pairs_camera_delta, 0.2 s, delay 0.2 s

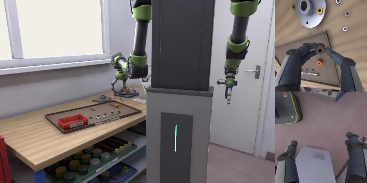R 631 55 1448, 1 97 23, 35 -21 91, 126, tips 0 -75 146, 12 74 147, -12 74 147. L -151 -4 1505, -33 93 16, 91 26 32, 19, tips 0 18 145, 12 -18 146, -12 -18 146. Base. Camera 436, -1 -97 -23

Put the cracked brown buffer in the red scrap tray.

L: position x=-36 y=+31 z=-80 rotation rx=-1.6 ry=+16.7 rz=+10.5 grip=-15 thumb thumb_x=+0 thumb_y=-9 thumb_z=-3 index index_x=+0 index_y=+8 index_z=-3 middle middle_x=+0 middle_y=+8 middle_z=-2 | base forward=+0 left=+0 turn_left=+0.0
